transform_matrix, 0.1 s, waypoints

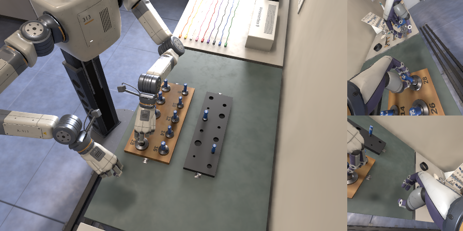R 513 -370 143, 0 0 -100, 99 12 0, 33, tips 15 23 124, 24 71 125, 6 71 125, -10 40 66, -21 39 60. L 485 -189 98, -7 -9 -99, -54 84 -4, 10, tips 15 -33 124, 24 -57 125, 5 -57 125, -10 -43 56, -22 -42 51. Camera 921 -539 1009, -35 46 -82, 80 61 0
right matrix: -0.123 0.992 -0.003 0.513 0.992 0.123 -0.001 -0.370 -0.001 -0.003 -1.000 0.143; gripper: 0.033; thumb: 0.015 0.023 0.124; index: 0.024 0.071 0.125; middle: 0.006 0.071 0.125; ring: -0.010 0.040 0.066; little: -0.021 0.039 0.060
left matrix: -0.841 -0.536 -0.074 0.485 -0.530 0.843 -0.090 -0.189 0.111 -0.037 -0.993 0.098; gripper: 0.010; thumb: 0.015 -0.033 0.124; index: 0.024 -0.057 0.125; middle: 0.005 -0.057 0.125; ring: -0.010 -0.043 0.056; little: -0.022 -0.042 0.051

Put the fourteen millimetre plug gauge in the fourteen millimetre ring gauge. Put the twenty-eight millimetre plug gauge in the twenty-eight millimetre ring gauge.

right matrix: -0.129 0.992 -0.002 0.512 0.992 0.129 -0.001 -0.370 -0.001 -0.002 -1.000 0.143; gripper: 0.034; thumb: 0.015 0.022 0.124; middle: 0.006 0.072 0.125; little: -0.022 0.039 0.060
left matrix: -0.842 -0.536 -0.066 0.485 -0.530 0.843 -0.087 -0.188 0.102 -0.038 -0.994 0.096; gripper: 0.000; thumb: 0.016 -0.044 0.121; index: 0.023 -0.052 0.124; middle: 0.006 -0.051 0.122; little: -0.021 -0.041 0.051
